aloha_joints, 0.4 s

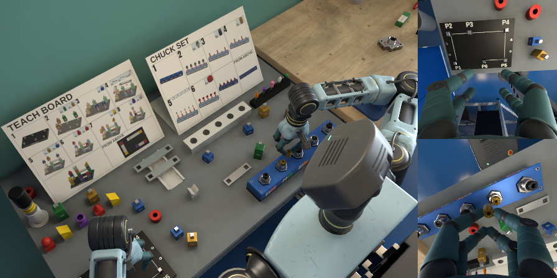R joints 79 73 -75 138 91 -94 -2, 333 -225 127, 1 1 -100, 39 92 1, 12, tips 18 -12 130, 19 17 131, -19 5 130, -19 -6 130. L joints 85 100 -68 134 -77 101 -58, 308 361 190, 0 0 -100, -6 -100 0, 44, tips 19 30 131, 19 -30 131, -19 -29 131, -19 30 131. Torso joints 725. Base. Camera -24 393 1119, 44 -37 -82, -64 -77 0
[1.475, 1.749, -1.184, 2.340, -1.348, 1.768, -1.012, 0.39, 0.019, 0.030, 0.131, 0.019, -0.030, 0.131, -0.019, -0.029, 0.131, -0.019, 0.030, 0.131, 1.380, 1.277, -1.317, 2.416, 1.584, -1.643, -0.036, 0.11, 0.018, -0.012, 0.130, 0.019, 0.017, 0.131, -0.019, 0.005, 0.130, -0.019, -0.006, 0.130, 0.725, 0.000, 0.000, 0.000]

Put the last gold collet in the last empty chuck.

[1.474, 1.746, -1.184, 2.339, -1.349, 1.769, -1.011, 0.39, 0.019, 0.031, 0.131, 0.019, -0.031, 0.131, -0.019, -0.030, 0.131, -0.019, 0.029, 0.131, 1.331, 1.622, -1.291, 2.336, 1.606, -1.585, -0.452, 0.00, 0.018, -0.003, 0.127, 0.019, 0.001, 0.125, -0.019, -0.009, 0.123, -0.019, 0.009, 0.123, 0.725, 0.000, 0.000, 0.000]
